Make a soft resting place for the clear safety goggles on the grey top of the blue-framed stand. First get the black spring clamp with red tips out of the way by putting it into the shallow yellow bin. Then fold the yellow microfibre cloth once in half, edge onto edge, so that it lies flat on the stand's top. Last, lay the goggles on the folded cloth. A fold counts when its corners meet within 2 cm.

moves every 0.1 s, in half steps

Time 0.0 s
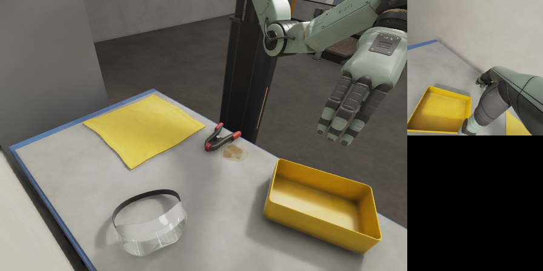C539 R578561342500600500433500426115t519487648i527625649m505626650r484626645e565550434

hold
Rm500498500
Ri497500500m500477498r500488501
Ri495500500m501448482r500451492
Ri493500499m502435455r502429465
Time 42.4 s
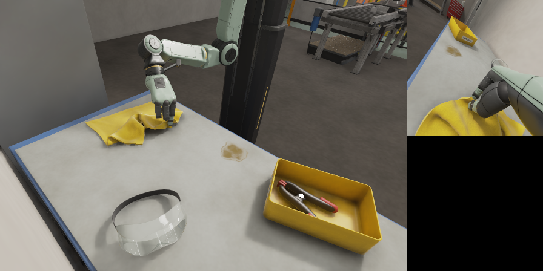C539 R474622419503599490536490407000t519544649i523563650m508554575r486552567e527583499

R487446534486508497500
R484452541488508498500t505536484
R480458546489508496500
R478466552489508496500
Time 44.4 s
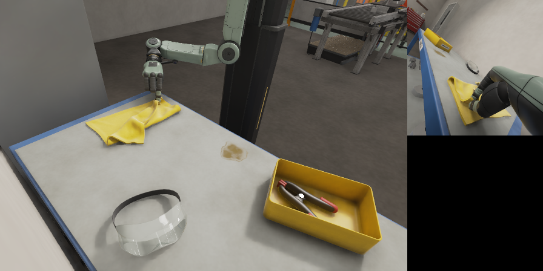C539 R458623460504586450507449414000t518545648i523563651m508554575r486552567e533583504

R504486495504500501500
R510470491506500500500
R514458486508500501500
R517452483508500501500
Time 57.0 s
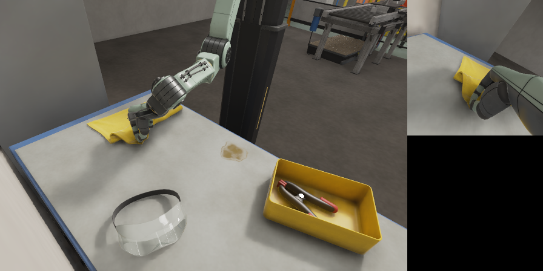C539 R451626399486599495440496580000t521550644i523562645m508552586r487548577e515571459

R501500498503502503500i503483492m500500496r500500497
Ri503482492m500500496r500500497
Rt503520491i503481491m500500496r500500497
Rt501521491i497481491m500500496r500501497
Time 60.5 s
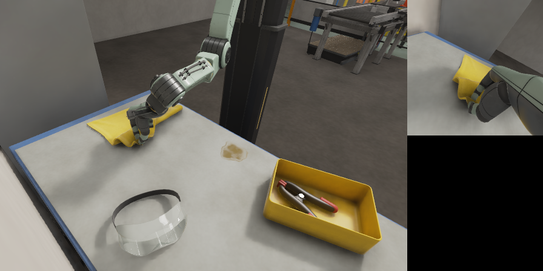C539 R452626398489599492440500580000t521542646i523565646m508552583r487549574e515572460

Rt499500501i499501502m500500496r500501497
Rt499498501i499502502m500500496r500501497
Rt500506499i501495499m500501497r500501497
Rt501518494i503483493r500501498
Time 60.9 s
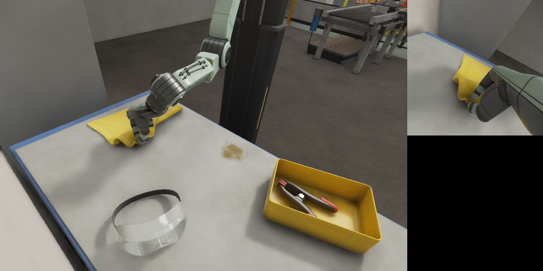C539 R452626398489599492440500580000t521542646i523564647m508553578r487550570e515572460

Rt503527489i505475488m500501499r500501498
Rm500501498r500501498
Rt503526489i505476488r500501498
Rt503527489i505475488
Rm500500499
Rt502528489i505474488
Ri505474487
Rt503529488i506473487
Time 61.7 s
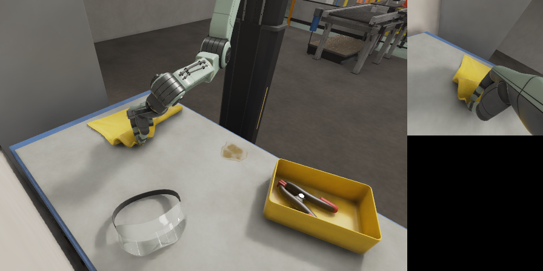C539 R452626398489599492440500580000t521543647i523563648m508554576r487551568e515572460

Rt503530487i506472486
R497496501498498499500t503531487
R495486502497492497500
R490472503495488496500t503532487i506472486
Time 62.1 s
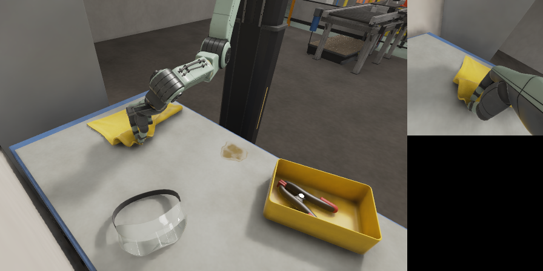C539 R451623399491599490437502577000t521542647i523562648m508554576r487551568e515572461

R485456505491484495500i506471485
R478448509490480492500t503533486
R466446511491480490500t503534486i506471485
R457450512491480490500
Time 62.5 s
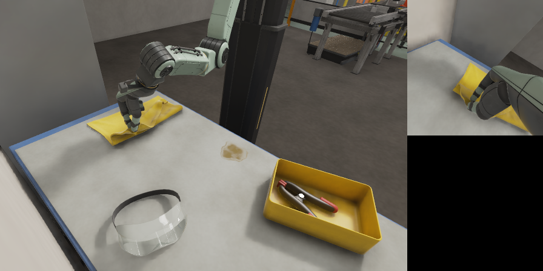C539 R447613400498599483428510568000t521542648i523562649m508554576r487551568e513574465

R452456514493482491500i506470484
R446462518493482491500t503535485
R443470521492482493500i506469484
R440478522490482492500
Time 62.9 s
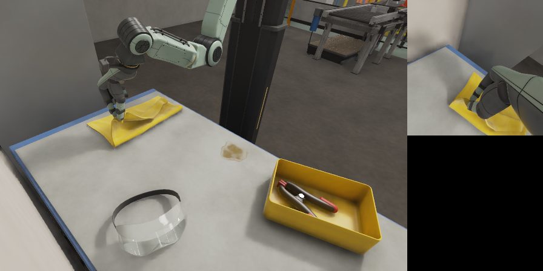C539 R435605403508597478420519556000t521542648i523561649m508554576r487551568e507573467

R437490525491480490500
R438504528493478489500t503536484i506469483
R440518529493478489500
R444526528493480489500
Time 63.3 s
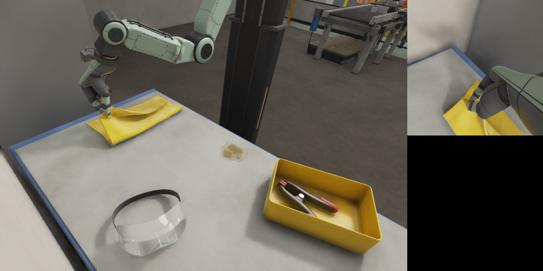C539 R421606410522594474413531539000t521541649i523560649m508554576r487551568e498571470

R449536528493480489500
R456544526492478486500
R461548524492476486500
R468548518494478487500
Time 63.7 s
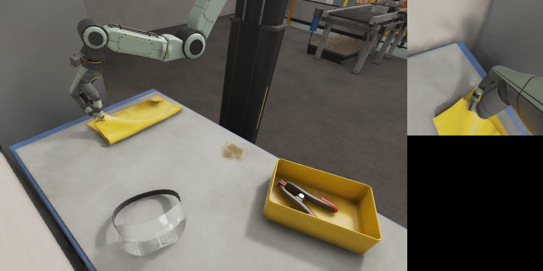C539 R412616415537590475412542522000t522541649i523560649m508554576r487551568e490569474

R478542513496480488500
R486532508497482490500t502537484
R492524503498488495500i506469484
R495514502497492497500
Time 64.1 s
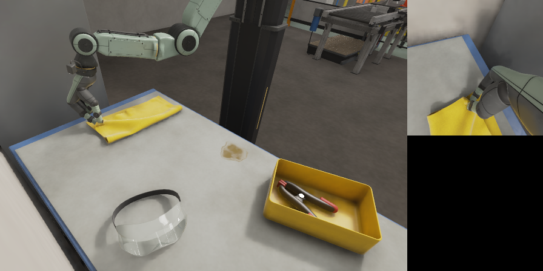C539 R409622417546586478413549510000t522541649i523560649m508554576r487551568e484565474

R499506502
R500500500500500500500t502538483i506469483
hold
R500500500
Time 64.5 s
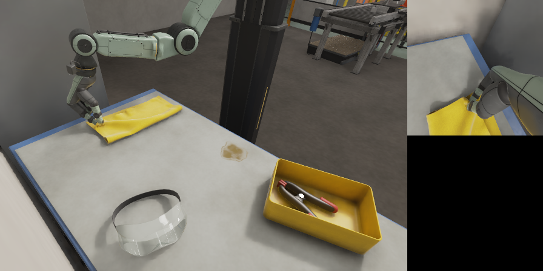C539 R409622417546586478413549510000t522540649i523559649m508554576r487551568e484565474

R499502504
R496502511
R496502518
R496502518
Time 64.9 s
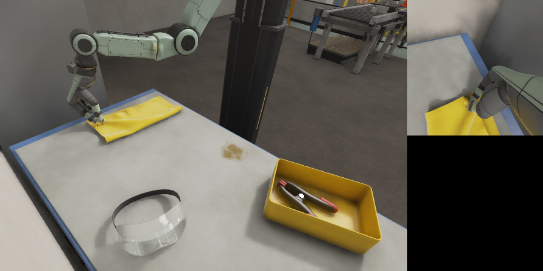C539 R408623420546586478413549510000t522540649i523559649m508554576r487551568e484566475

R496502518
R496500518
R495502519
R494502517
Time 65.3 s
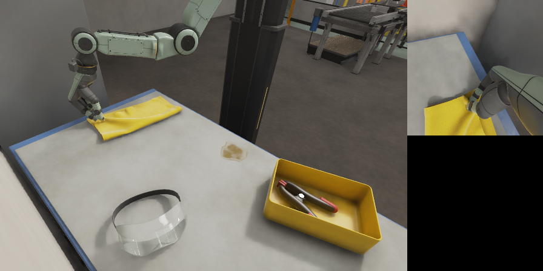C539 R407623424546586478413549510000t522540649i523559649m508554576r487551568e484566477

R495500513
R497500507
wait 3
Rt502536485i505472485m500500501
Rt500522492i502488494m500499505r500499504
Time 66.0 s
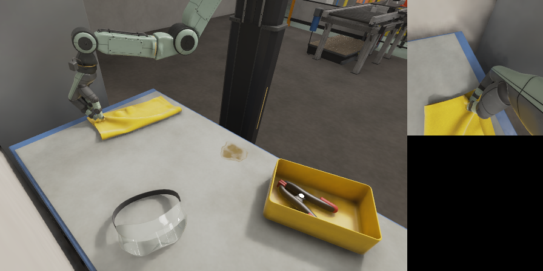C539 R406623425546586478413549510000t522540649i523559649m508554576r487551568e483566478

Rt499504498i499508500m500500507r500497508
Rt498496500i498517501m500498510r500498508
Rt498494500i498517501m500499509r500499507
Rt498492500i498514500r500500505
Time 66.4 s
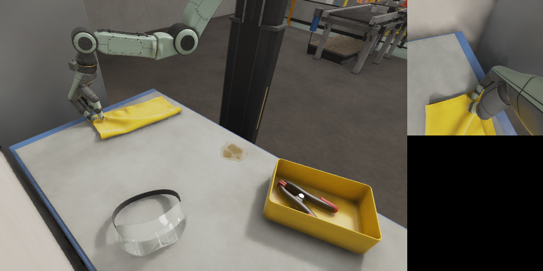C539 R406623425546586478413549510002t520540648i522570650m508552585r487549575e483566478

Rt499496500i499506500
Rt500499500i499504501m500501501
R497494501t500498500i499506501
R489482502t500495500i498511501
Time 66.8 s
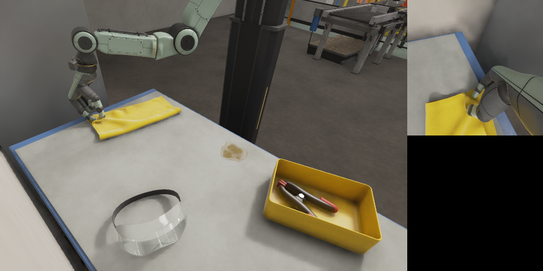C539 R406623425546586478413549510012t519535649i521578650m508553589r487549579e483566478

R481472504t500492500i498513500
R477468504i499506500
R473466505i500500499
R466466506i500497500
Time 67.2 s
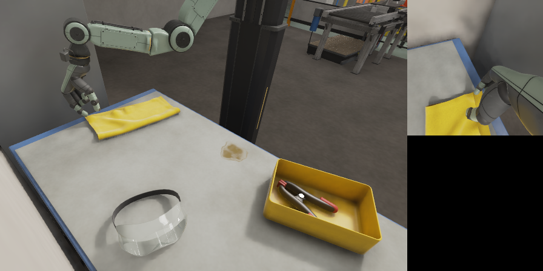C539 R401616426546586478413549510024t519527649i519588650m508553589r487549579e479563477

R463470507
R462472509
R481476512501496503500t500496500i500503500
R516488519503486510500t500492500i500506500
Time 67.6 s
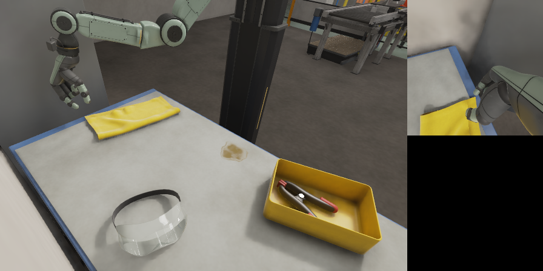C539 R394610428546586479413549509025t519526649i519587650m508553589r487549579e473558476

R550496527505478515500t500489500i500510500
R566498534506474519500t500489500i500511500
R570500535506472519500t500489500i500511500
R575502539505470521500t500489500i500511500
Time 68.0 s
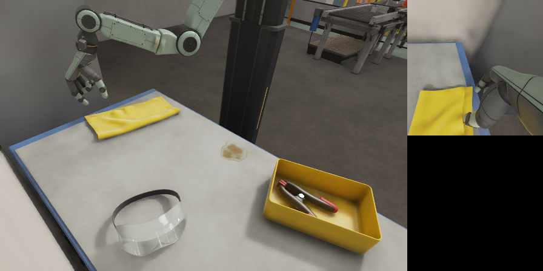C539 R404609435538592489407537496041t519515649i519598650m508553589r487549579e488570482

R582500544504468523500t500489500i500510500
R587500546504466523500
R587500548502464522500
R585500547500464523500
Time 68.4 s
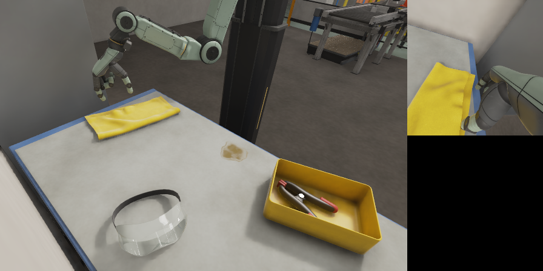C539 R423609446519598499406518470059t519503649i519609650m508553589r487549579e512580493

R579502545497464525500
R574506541498460527500
R562508534499470521500
R548510527
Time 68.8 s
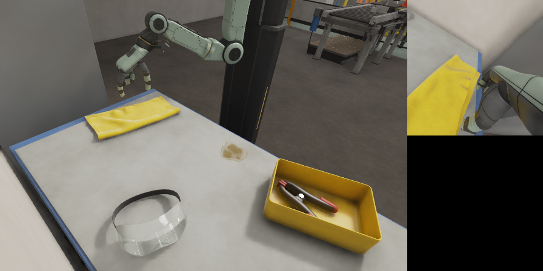C539 R438610455500600501415500447059t519503649i519609650m508553589r487549579e536583504

R528510517
hold
hold
hold
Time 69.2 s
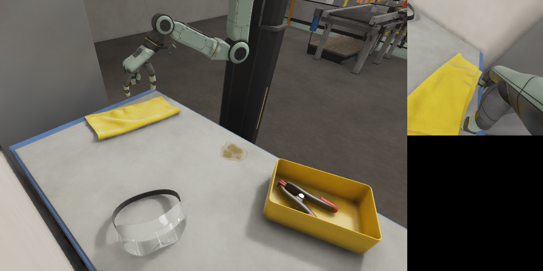C539 R442611457500600500416500446059t519503649i519609650m508553589r487549579e540583506

R497518501501504498500t500499500i500501500
R492538503501506498500t500495500i500505500
R492546503501506498500i500505500
R495544502
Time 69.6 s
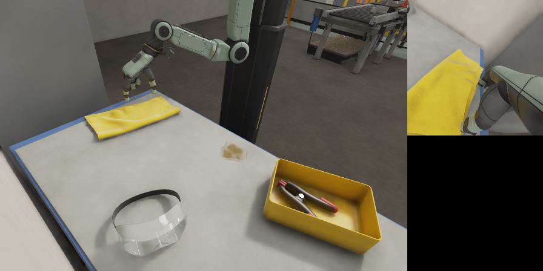C539 R440618458502600501414502449065t519499649i519613650m508553589r487549579e541583506

R497536501500502500500
R500526500
R500520500
R500516500
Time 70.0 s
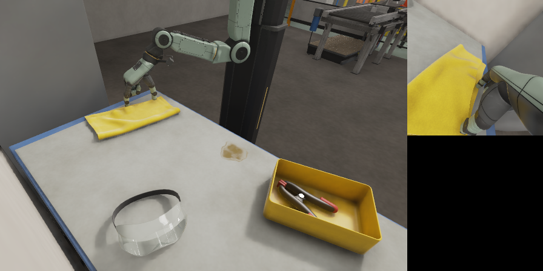C539 R440625458502600501414502450067t519498649i519614650m508553589r487549579e542583506

Rt501500500
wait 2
R500506500
Rt501499500i500503499
R504506501t501497500i500504499
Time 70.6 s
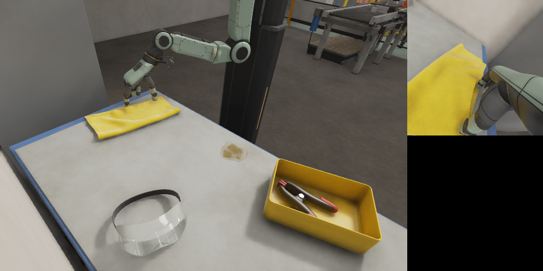C539 R440625458501600501414501450068t519497648i519615650m508553589r487549579e542583506

R506506502t501498500
R507506505t501494500i500507500
R507506505t501497500i501503500
R507506503t501493499i501506499
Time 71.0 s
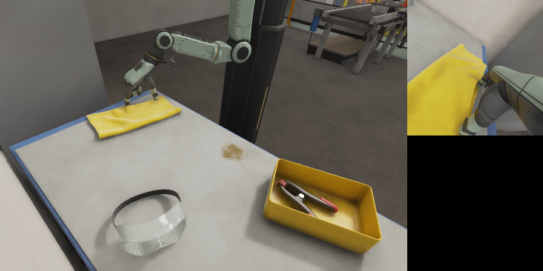C539 R441625458501600501414502450072t520495649i519620650m508553589r487549579e543583507

R509506504i501503500
R509506505t501490498i501507498
R507506505499500502500t500489496i500508497
R506506502t500489496
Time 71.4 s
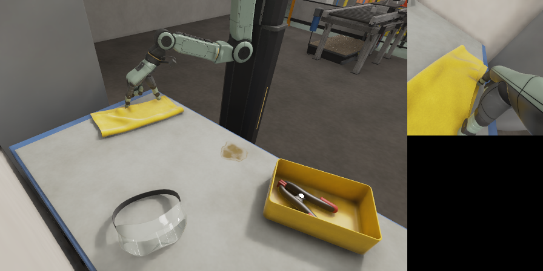C539 R442625459501600501414501450085t520485647i520626648m508553589r487549579e545583507

Ri500504498
Ri500499500
Rt500499500i500496502
Rt500501500i500494502
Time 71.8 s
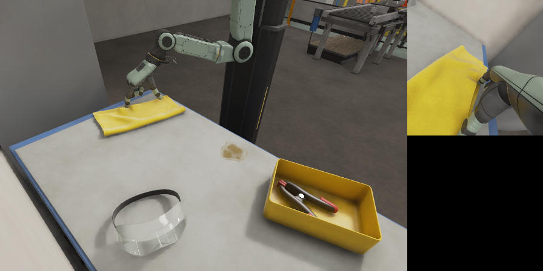C539 R442626459501600501414501450089t520482645i520627647m508553589r487549579e545583508

Rt499502501i500492503
Rt499503501i500491502
Rt499504502i500492502
Ri500493502
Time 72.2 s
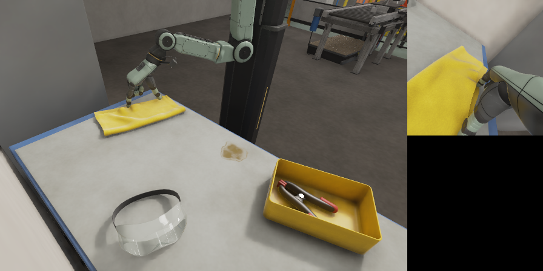C539 R442625459500600500413501450084t519483646i520620649m508553589r487549579e545583508

Rt500504502i500494502
Rt500504501i500494501
Rt500504501
R500502500t500504501i501495501
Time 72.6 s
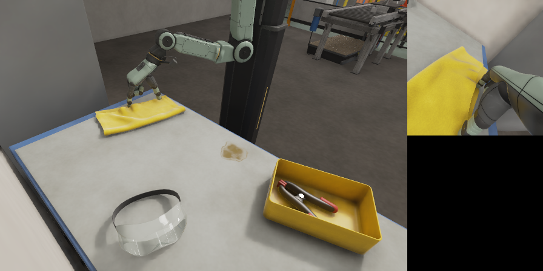C539 R442625459500600500414500450079t519486647i520615650m508553589r487549579e545583508

R500484500
R501466496t500509502i500493502
R501464481t500510501i499496499
R500472466t500512501i499496499
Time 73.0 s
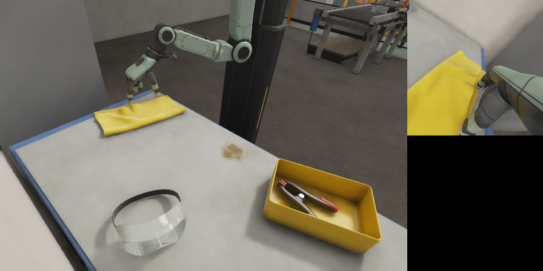C539 R443620457501600500413501450068t519494649i520609652m508553589r487549579e544583507

R501486458t500511500i500497498
R502496454t500510500i500494499
R501498451t500511500i500492500
R501498451t500511500i500490500
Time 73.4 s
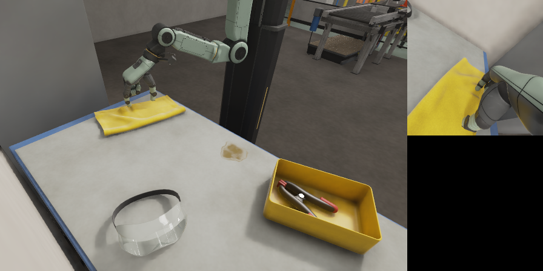C539 R443618446501600501413501450049t519509649i519601650m508553589r487549579e539583506

R501500451499498502500t500509500i500495500
R501500451t500503500i500496500
R502506454t500503500
R502512460t501509499i501488499m500500499r500500499
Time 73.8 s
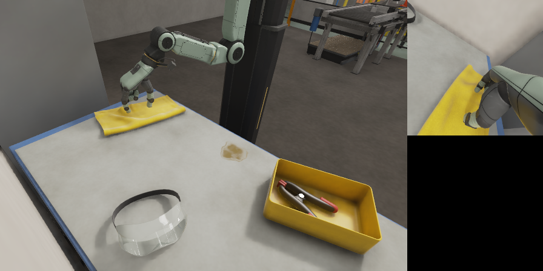C539 R444619435500600501414500449040t519515649i520596650m508553589r487549579e535584504

R503522475t500500499i500499500m499500500r500500501
R501530492t500503500i500498500r500500501
R500528500497500501500t499497500i499506500m500500501r500500501
R500520500
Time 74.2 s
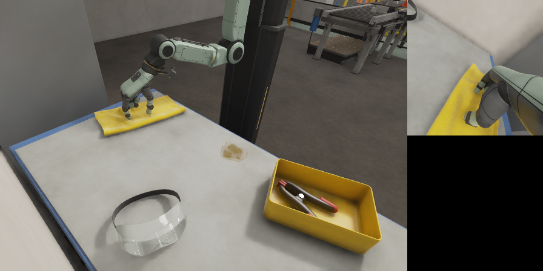C539 R444624433500600500414500449036t519518648i520594650m508553590r487549580e534584504

R501510492500496500500t500498500
R504506482500492500500i500502500
R505506474500490500500
R507504471500488500500
